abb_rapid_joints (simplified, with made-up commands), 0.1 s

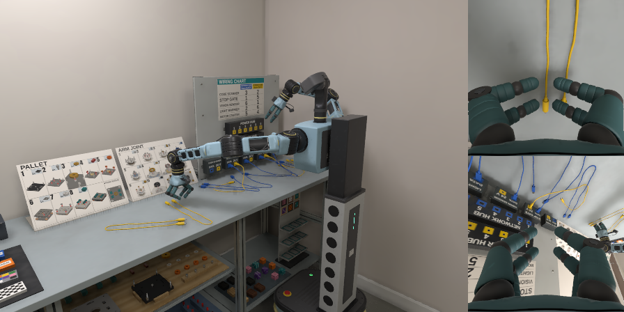R joints 134 40 -88 115 111 -74 -48, 403 -17 376, 45 37 -81, -64 77 0, 25, tips 19 -20 131, 19 20 131, -19 20 131, -19 -20 131. L joints 102 73 -120 59 103 -78 -106, 448 601 34, -3 0 -100, -1 100 0, 17, tips 19 17 109, 19 -17 109, -19 -17 109, -19 17 109. Torso joints 678. Base. Camera -792 1380 626, 71 -66 -25, -68 -73 -2
T_ROB_R: MoveAbsJ [134.2,39.6,-88.1,115.0,111.0,-74.1,-48.3], v10, fine, tool0;
T_ROB_R: g_MoveTo 24.7;
T_ROB_R: Set_thumb [18.6,-20.4,131.0];
T_ROB_R: Set_index [18.6,20.5,130.9];
T_ROB_R: Set_middle [-18.6,20.0,131.1];
T_ROB_R: Set_ring [-18.6,-20.2,130.9];
T_ROB_L: MoveAbsJ [101.7,72.6,-119.9,58.7,102.6,-77.6,-105.9], v10, fine, tool0;
T_ROB_L: g_MoveTo 17.4;
T_ROB_L: Set_thumb [18.6,16.8,109.2];
T_ROB_L: Set_index [18.6,-16.7,109.0];
T_ROB_L: Set_middle [-18.6,-17.1,109.1];
T_ROB_L: Set_ring [-18.6,16.9,108.6];
Set_torso [678.4];
Set_base [0.0,0.0,0.0];

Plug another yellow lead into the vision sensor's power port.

T_ROB_R: g_MoveTo 25.0;
T_ROB_R: Set_thumb [18.6,-20.2,131.0];
T_ROB_R: Set_index [18.6,20.8,131.2];
T_ROB_R: Set_ring [-18.6,-19.6,131.0];
T_ROB_L: MoveAbsJ [101.5,72.5,-119.9,58.6,102.5,-77.3,-105.8], v10, fine, tool0;
T_ROB_L: g_MoveTo 18.8;
T_ROB_L: Set_thumb [18.6,17.8,109.2];
T_ROB_L: Set_index [18.6,-17.3,108.9];
T_ROB_L: Set_middle [-18.6,-17.8,109.4];
T_ROB_L: Set_ring [-18.6,17.4,108.7];
